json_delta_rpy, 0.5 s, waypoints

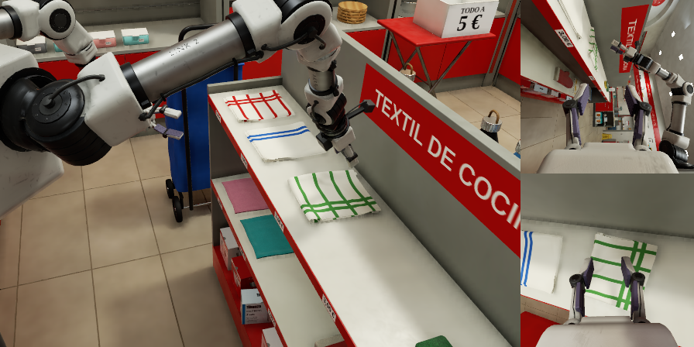R 639 -539 1025, 52 -16 -84, -53 -83 -17, 47. L 584 -75 1010, 9 -99 -5, -13 -6 99, 60. Camera -371 -755 1686, 74 33 -59, 43 -90 3

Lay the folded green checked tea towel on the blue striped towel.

{"right": {"position": {"x": 29.9, "y": 72.4, "z": 26.6}, "rotation": {"roll": -15.7, "pitch": -6.2, "yaw": -12.3}, "grip": 0.52}, "left": {"position": {"x": 0.4, "y": 0.6, "z": -0.1}}}
